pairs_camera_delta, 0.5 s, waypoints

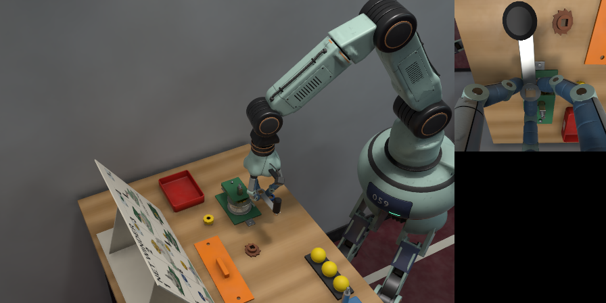R 90 109 1396, 1 77 64, -100 -4 6, 20, tips 0 -18 146, 16 9 146, -14 9 145. Base. Camera 1118, 0 -76 -65

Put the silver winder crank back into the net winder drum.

position x=-54 y=-35 z=+47 rotation rx=+0.1 ry=-0.8 rz=-1.0 grip=-15 thumb thumb_x=+0 thumb_y=+15 thumb_z=-8 index index_x=-19 index_y=-11 index_z=-11 middle middle_x=+18 middle_y=-11 middle_z=-12 | base forward=+0 left=+0 turn_left=+0.0
